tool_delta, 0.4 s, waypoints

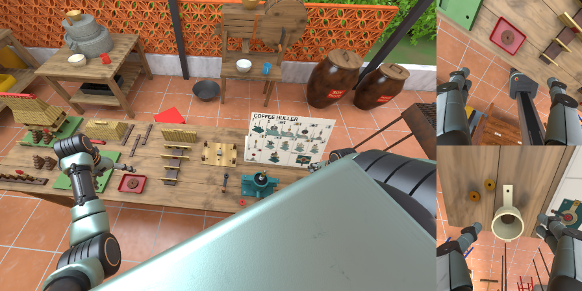R 492 818 320, 4 100 2, -14 -1 99, 94, tips 0 -56 146, 12 55 147, -12 55 147. L -429 669 269, 0 100 0, 90 0 44, 126, tips 0 75 145, 12 -74 147, -12 -74 147. Base. Head -26 57. Camera 1680, 0 84 54, 100 0 0

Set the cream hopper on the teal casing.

R470494512501504507500t500500500i500500500m500500500 L500500500500500500500 B500500500 E503499
